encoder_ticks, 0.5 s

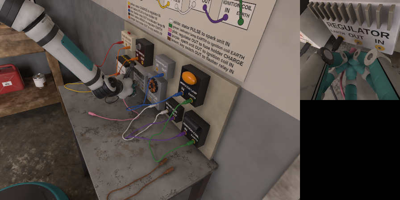R joints 25 35 111 108 43 22, 712 -121 64, 80 34 -49, -32 -44 -84, 7, tips 0 -12 146, 8 -3 144, 7 9 145, -5 10 145, -9 -5 145. Torso joints 563. Base. Camera 216 -711 553, 59 55 -59, 71 -70 5
2330,2441,3308,3273,2533,2298,7,0,-12,146,8,-3,144,7,9,145,-5,10,145,-9,-5,145,563,0,0,2048

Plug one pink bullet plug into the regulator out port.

2330,2443,3303,3270,2532,2301,0,0,-4,142,2,0,140,0,1,139,0,0,139,-1,0,139,563,0,0,2048
